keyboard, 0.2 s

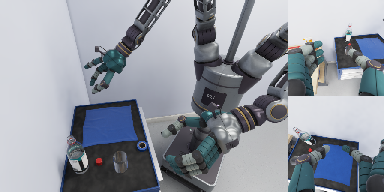R -262 521 763, -65 71 -27, -38 1 93, 49, tips 0 -40 231, 37 164 207, 0 37 234, -37 164 207. L 113 513 365, -88 45 -12, -12 5 99, 104, tips 0 67 232, 37 -65 235, 0 -65 235, -37 -65 235. Camera 834, 1 61 79, 100 -2 0

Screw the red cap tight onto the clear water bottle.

R> d10 f19 s34 e3 l2 L> a21 f14 s17 i1 q1
